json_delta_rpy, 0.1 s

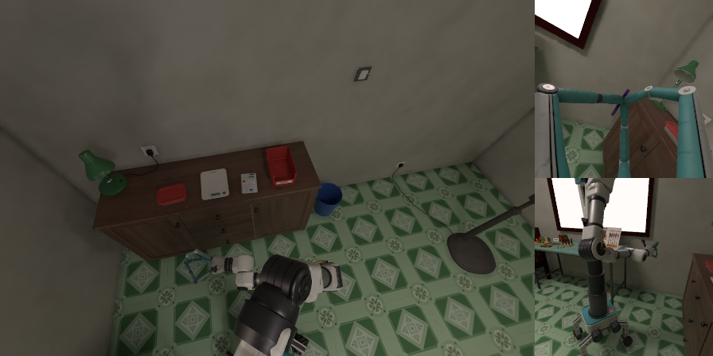R 485 -157 982, 91 42 0, 42 -91 0, 2, tips 0 -8 166, 5 4 168, -5 5 167. Base. Head -63 54. Camera 4 -82 2054, 26 -51 -82, -89 -45 0

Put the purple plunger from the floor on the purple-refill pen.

{"arm": {"grip": 0.00}, "base": {"forward": -6.4, "left": 21.6, "turn_left": 0.8}}
